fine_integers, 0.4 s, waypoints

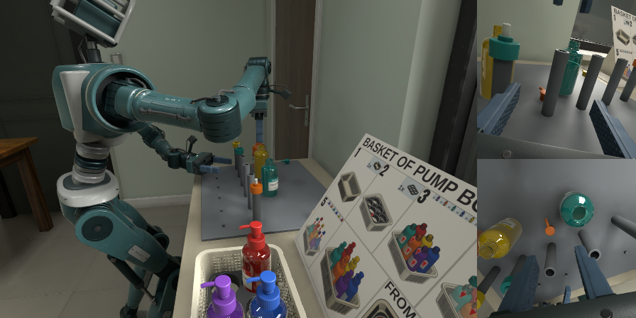R 411 -350 1013, 0 0 -100, -62 -79 0, 42. L 339 -227 895, 51 -86 0, -86 -51 0, 80. Base. Camera -114 -1010 1241, 52 78 -34, 82 -57 -4
41053,-34952,101273,29671,-10274,-21,4175,33869,-22724,89484,15972,-9046,15930,7971,0,0,0

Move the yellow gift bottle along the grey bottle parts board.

47795,-27013,99851,29868,-9722,-38,4176,33883,-22724,89506,15963,-9043,15922,7971,5,1,0
